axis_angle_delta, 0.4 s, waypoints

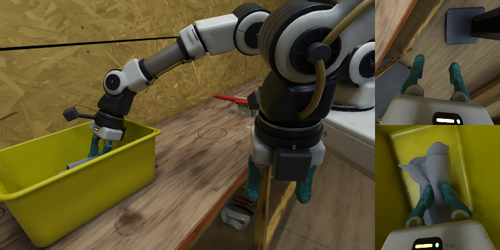R 700 -179 73, 45 21 -87, 63 -77 14, 13. L 379 85 130, -6 -17 -98, -95 30 0, 50. Camera 517 316 331, -9 -93 -37, -99 13 -7

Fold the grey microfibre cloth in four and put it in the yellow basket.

right position: -2.4 2.9 5.5; rotation: -0.76 -0.65 0.00 1.0; gripper: 0.8
left position: -0.1 0.0 0.0
